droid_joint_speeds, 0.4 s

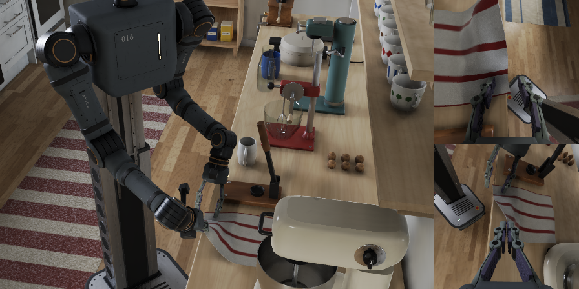R joints 20 -9 73 31 -106 47, 459 -11 1003, -28 60 -75, 65 69 31, 1. L joints -29 -8 114 23 -71 127, 337 87 930, 27 -45 -85, -71 -69 14, 48. Torso joints 934. Camera 1395 -634 2078, -67 48 -57, 57 82 1

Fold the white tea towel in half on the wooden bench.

[0.09, -0.04, -0.14, -0.07, 0.10, -0.01, 1.00, 0.02, 0.01, -0.04, 0.01, 0.02, 0.00, 0.55, 0.000]
